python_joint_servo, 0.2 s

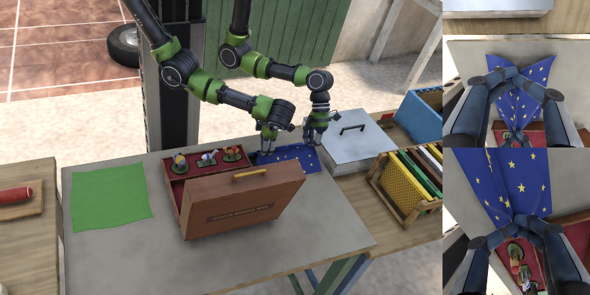R joints -47 31 59 35 -108 65, 404 213 73, 2 0 -100, 98 -22 2, 0, tips 0 -5 142, 12 5 144, -12 5 144. L joints 35 -10 112 25 -73 138, 409 396 75, -2 0 -100, 99 -11 -2, 0, tips 0 3 141, 12 -7 144, -12 -6 145. Torso joints 716. Base. Camera 1184 -293 985, -65 28 -71, 32 94 9
right.servo_j([-0.822, 0.544, 1.026, 0.609, -1.889, 1.139])
right.gripper.move(0.000)
right.move_thumb(0.000, -0.005, 0.142)
right.move_index(0.012, 0.005, 0.144)
right.move_middle(-0.012, 0.005, 0.144)
left.servo_j([0.604, -0.166, 1.961, 0.441, -1.277, 2.413])
left.gripper.move(0.000)
left.move_thumb(0.000, 0.003, 0.141)
left.move_index(0.012, -0.007, 0.144)
left.move_middle(-0.012, -0.006, 0.145)
torso.move(0.716)
base.move(0.000, 0.000, 0.000)

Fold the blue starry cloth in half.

right.servo_j([-0.852, 0.497, 1.182, 0.595, -1.926, 1.223])
right.move_thumb(0.000, 0.010, 0.134)
right.move_index(0.012, -0.006, 0.139)
right.move_middle(-0.012, -0.006, 0.139)
left.servo_j([0.641, -0.187, 2.042, 0.471, -1.329, 2.405])
left.move_thumb(0.000, -0.010, 0.134)
left.move_index(0.012, 0.006, 0.138)
left.move_middle(-0.012, 0.007, 0.139)
